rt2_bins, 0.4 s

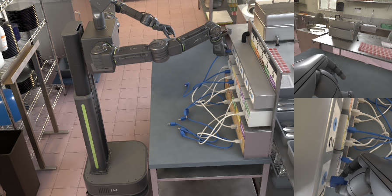R 737 -83 313, 54 70 -47, -13 -48 -87, 3, tips 10 29 104, 13 51 106, 5 38 52, -9 36 47, -18 35 43. L 450 350 231, 46 -55 -69, -77 -64 0, 17, tips 13 -19 104, 13 -60 105, 6 -37 62, -8 -33 56, -18 -33 50. Base. Camera 409 -1797 1178, -6 83 -55, 100 2 -9

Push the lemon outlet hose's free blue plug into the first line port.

0 128 128 127 128 128 128 255 128 128 128 128 128 128 128 128 128 128 128 128 128 128 128 128 128 128 128 128 128 203 128 128 128 128 128 128 128 128 128 128 128 128 128 128 128 128 128 128
